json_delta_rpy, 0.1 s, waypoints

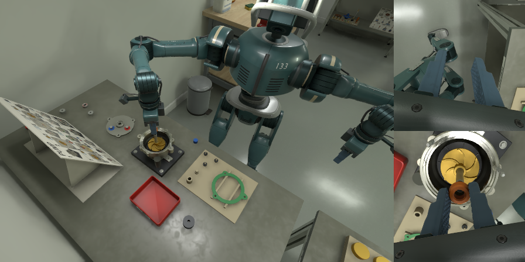R 471 -284 183, 1 0 -100, -82 -57 0, 24. L 262 375 181, -1 0 -100, 91 -41 -1, 32. Base. Camera 859 45 777, -59 -23 -77, -44 90 6

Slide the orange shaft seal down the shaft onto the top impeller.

{"right": {"position": {"x": -0.6, "y": 0.0, "z": -2.7}, "rotation": {"roll": 0.2, "pitch": 0.2, "yaw": -0.3}, "grip": 0.00}, "left": {"position": {"x": -0.5, "y": 1.1, "z": 0.2}}, "base": {"forward": -0.2, "left": -0.1, "turn_left": 0.0}}
